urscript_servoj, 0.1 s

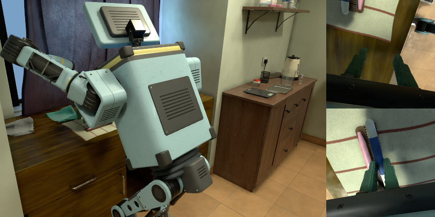R joints 111 8 -93 92 80 -85 -6, 463 31 803, 0 0 -100, 100 1 0, 13. L joints 154 33 -129 132 100 -58 -4, 373 154 874, 1 1 -100, -100 2 -1, 50. Torso joints 364. Base. Camera -731 745 1399, 63 -69 -36, -73 -69 4
servoj([1.9342, 0.1451, -1.6279, 1.5995, 1.4039, -1.4921, -0.1106]) # right
rq_move(224) # right
servoj([2.6847, 0.5734, -2.2599, 2.3039, 1.7377, -1.0145, -0.0752]) # left
rq_move(139) # left
set_torso([0.364])
set_base([0.000, 0.000, 0.0000])

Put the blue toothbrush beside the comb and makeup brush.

servoj([1.9278, 0.1459, -1.6317, 1.5950, 1.3976, -1.4866, -0.1147]) # right
rq_move(233) # right
set_base([0.000, 0.000, 0.0002])
